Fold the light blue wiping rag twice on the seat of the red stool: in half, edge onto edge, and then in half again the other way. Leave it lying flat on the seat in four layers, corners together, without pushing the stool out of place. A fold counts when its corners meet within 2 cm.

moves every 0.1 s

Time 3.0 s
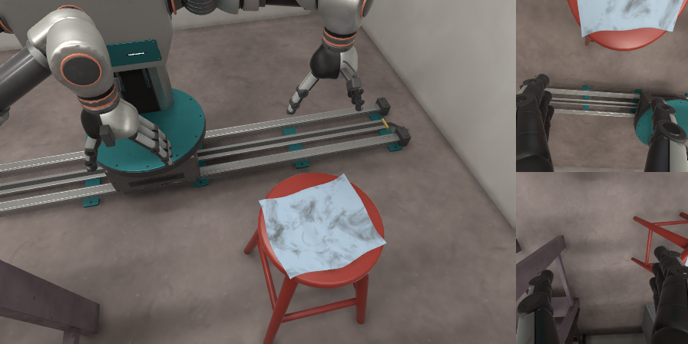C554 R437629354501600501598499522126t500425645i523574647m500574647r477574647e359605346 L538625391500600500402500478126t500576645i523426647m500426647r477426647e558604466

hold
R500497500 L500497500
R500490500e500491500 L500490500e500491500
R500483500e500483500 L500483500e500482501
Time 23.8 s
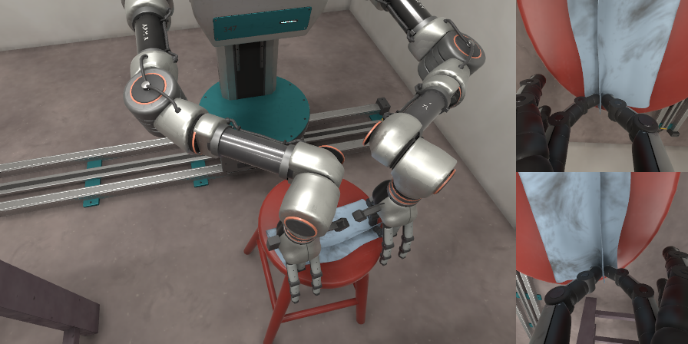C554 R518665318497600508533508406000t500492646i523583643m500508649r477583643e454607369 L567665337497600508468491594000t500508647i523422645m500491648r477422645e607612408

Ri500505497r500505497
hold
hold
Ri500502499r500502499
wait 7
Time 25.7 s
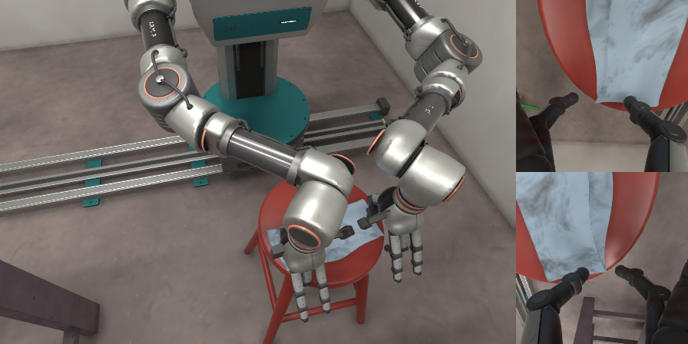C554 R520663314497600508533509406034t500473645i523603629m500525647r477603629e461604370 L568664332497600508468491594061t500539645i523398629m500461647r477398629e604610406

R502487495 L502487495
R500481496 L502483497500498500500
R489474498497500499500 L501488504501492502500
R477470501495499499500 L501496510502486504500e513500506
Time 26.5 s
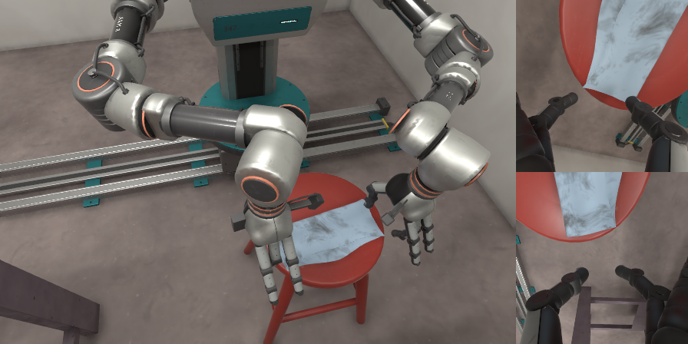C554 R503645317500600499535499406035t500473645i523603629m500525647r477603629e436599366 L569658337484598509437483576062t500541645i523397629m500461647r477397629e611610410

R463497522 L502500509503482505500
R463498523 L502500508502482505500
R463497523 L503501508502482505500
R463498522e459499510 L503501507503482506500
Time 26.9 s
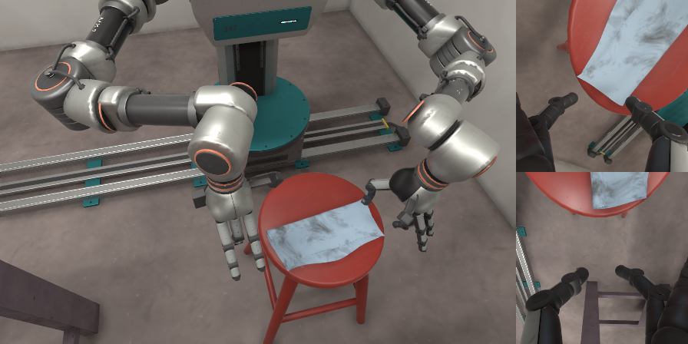C554 R486643327500600499535499406035t500473645i523603629m500525647r477603629e416601369 L570658341474596507420475555062t500541645i523397629m500461647r477397629e617613415

R462498522e456488512 L504501506503482506500
R462497523e457487514 L504502505503482505500
R463497523 L505502504502482505500
R463498523 L504502503502482505500
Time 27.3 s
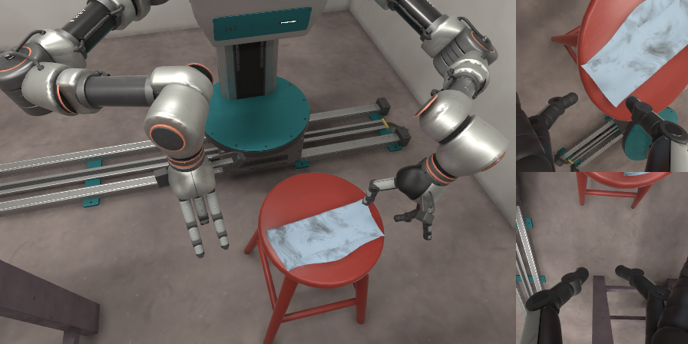C554 R470642336500600499535499406035t500473645i523603629m500525647r477603629e397598375 L572659343466594502411467530062t500541645i523397629m500461647r477397629e622617420

R463498523 L505503502503482505500
R463498523 L505504502503482506500
R466498521 L505504502502482506500
R470498518 L505504501502482505500
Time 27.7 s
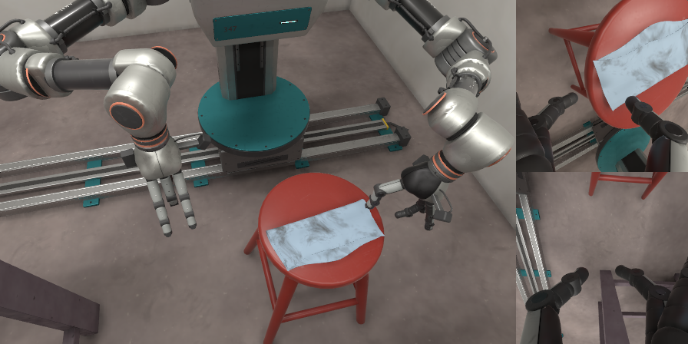C554 R455641346500600499535499406035t500473645i523603629m500525647r477603629e381597385 L573660344458591494409458503062t500541645i523397629m500461647r477397629e626620426

R477499514 L505505500502482505500e509504512
R483499510 L504506500502483505500
R491499505 L504505499502484505500
L503505499502485504500
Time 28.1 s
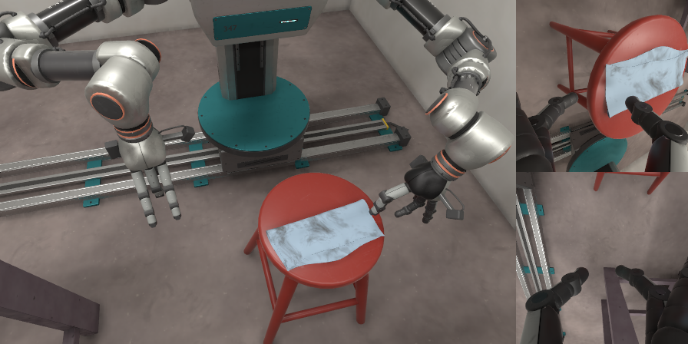C554 R449640349500600500535500406035t500473645i523603629m500525647r477603629e374596390 L575662343454588486415452479062t500541645i523397629m500461647r477397629e630623431

L503504500502489503500
L502503500501492502500
hold
L500500500500499501500
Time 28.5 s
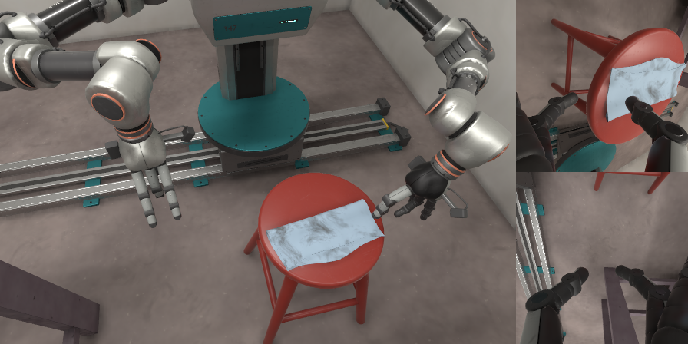C554 R449640349500600500535500406035t500473645i523603629m500525647r477603629e375596390 L576663343454587483418451470062t500541645i523397629m500461647r477397629e631624434

hold
hold
L494507497
L488514494
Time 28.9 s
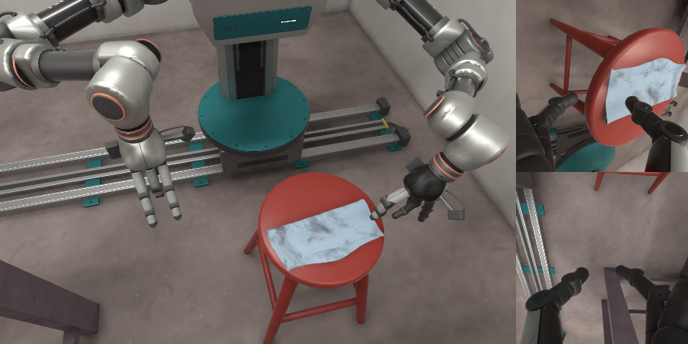C554 R449640349500600500535500406035t500473645i523603629m500525647r477603629e375596390 L574665342453587483419450470062t500541645i523397629m500461647r477397629e630625433

L487518494
L490517495
L493514497
L497510499
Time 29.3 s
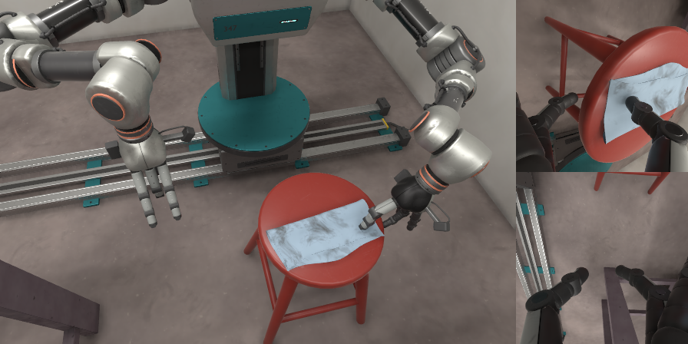C554 R449640349500600500535500406035t500473645i523603629m500525647r477603629e375596390 L570672340453587483419450470062t500541645i523397629m500461647r477397629e626628431

L500506500
L501504500499500500500
L505505502498500504500
L511506504497500508500
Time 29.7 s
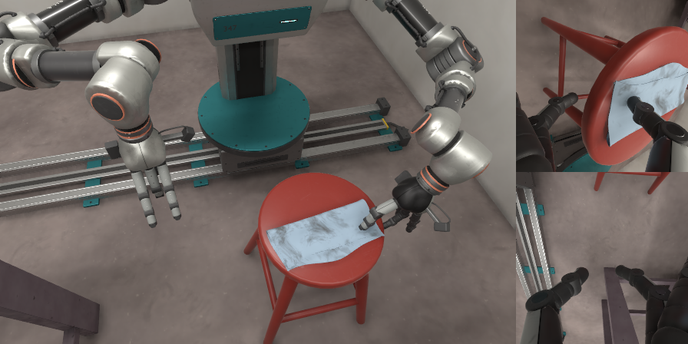C554 R449640349500600500534500406035t500473645i523603629m500525647r477603629e375596390 L571673341449584481421446471065t500544645i523397629m500461647r477397629e627630433

L514507505497500510500
L514506505496500511500
L514506505496500511500t500496500
L513506505497500511500t500495500
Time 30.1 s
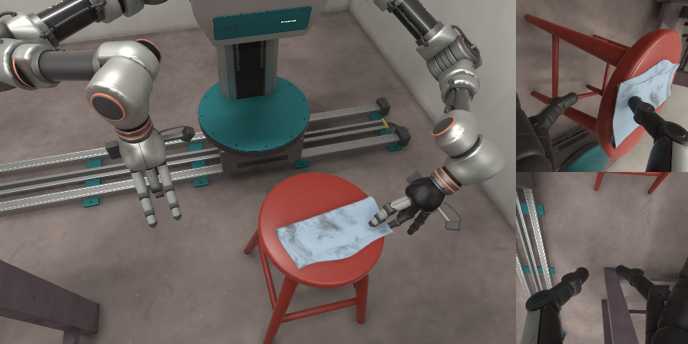C554 R449640349500600500535500406035t500473645i523603629m500525647r477603629e375596390 L577675343436573476431432475066t500544645i523397629m500461647r477397629e631633440

L513505505497500510500t500494500
L512503504496500510500
L506494502t500493500
L498484500500500502500
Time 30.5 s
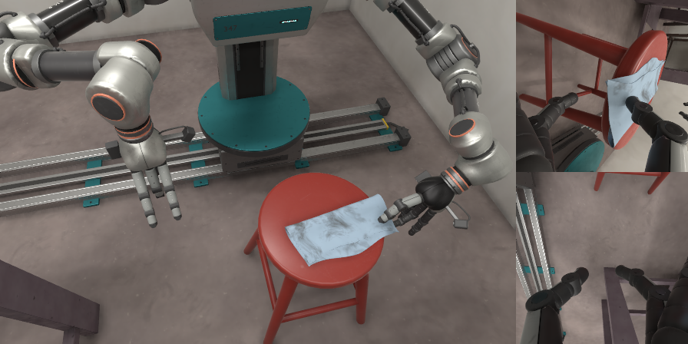C554 R449640349500600500535500406035t500473645i523603629m500525647r477603629e375596390 L580674344428565473439424478062t500540645i523397629m500461647r477397629e632635445

L492482497t500498500
L490487496t500502500
L492494498
hold
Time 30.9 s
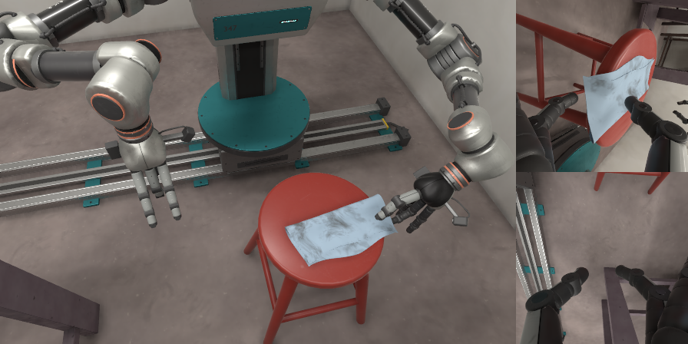C554 R449640349500600500535500406035t500473645i523603629m500525647r477603629e375596390 L576669343428565474439424478062t500540645i523397629m500461647r477397629e632634443

L500500500
hold
Lt500497500m500503500
Lt500495500m500505500
Lm500505500
Lt500495500m500505500
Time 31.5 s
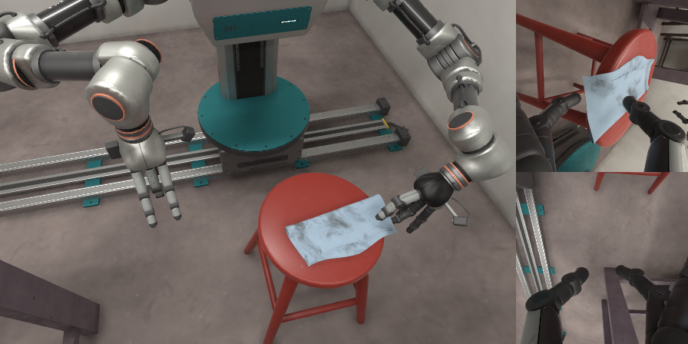C554 R449640349500600500535500406035t500473645i523603629m500525647r477603629e375596390 L577669343428564474440424478054t500537645i523397629m500465647r477397629e632634443

Lt500495500m500505500
Lt500495500m500505500
Lt500495500m500505500
Lt500495500m500505500
